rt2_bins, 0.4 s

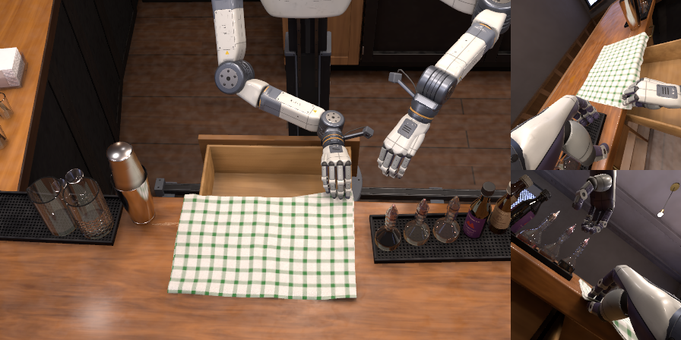R 642 111 1058, 83 8 -56, 55 5 83, 3, tips 15 36 125, 22 54 127, 4 54 125, -13 48 123, -28 50 109. L 634 228 1188, 0 0 -100, -75 66 0, 48, tips 15 -15 124, 21 -78 125, 4 -78 125, -12 -78 122, -28 -81 109. Base. Camera 1639 40 2453, -61 -10 -79, -7 100 -7

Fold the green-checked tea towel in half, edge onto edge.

0 117 126 136 128 128 128 255 128 131 127 128 125 127 129 127 127 128 128 128 128 128 128 128 128 128 128 128 128 127 128 128 128 128 128 128 128 128 128 128 128 128 128 128 128 128 128 128
